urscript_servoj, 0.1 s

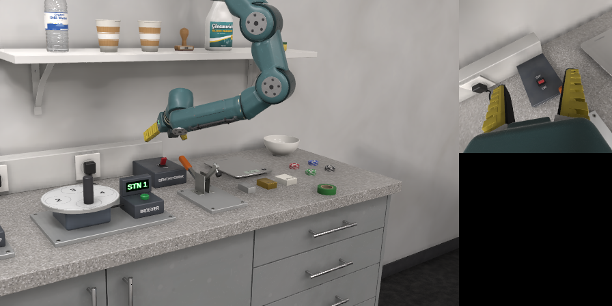R joints 23 -48 18 102 -54 -48 -101, 149 -255 163, 22 -75 -62, -96 -28 0, 92. Torso joints 592. Base. Camera 82 1377 545, -9 -96 -25, -100 8 3
servoj([0.4060, -0.8342, 0.3211, 1.7789, -0.9444, -0.8430, -1.7560])
rq_move(0)
set_torso([0.592])
set_base([0.000, 0.000, 0.0000])

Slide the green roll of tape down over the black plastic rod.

servoj([0.5881, -0.8142, 0.3298, 1.7673, -0.9146, -0.8493, -1.7900])
set_base([0.000, 0.000, 0.0002])
